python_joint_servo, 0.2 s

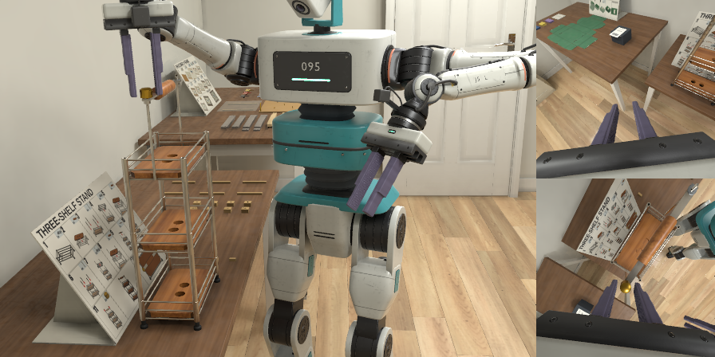R joints 117 17 -85 46 -79 116 -12, 555 -184 542, 1 1 -100, -70 71 0, 38. L joints 116 77 -119 133 69 -49 37, 472 233 321, 57 -29 -77, -46 -89 0, 32. Torso joints 397. Base. Camera 1500 557 729, -85 -43 -31, -44 90 -4
right.servo_j([2.048, 0.303, -1.492, 0.811, -1.371, 2.023, -0.205])
right.gripper.move(0.038)
left.servo_j([2.031, 1.341, -2.077, 2.313, 1.213, -0.857, 0.637])
left.gripper.move(0.032)
torso.move(0.397)
base.move(0.000, 0.000, 0.000)

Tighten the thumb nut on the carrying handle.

right.gripper.move(0.035)
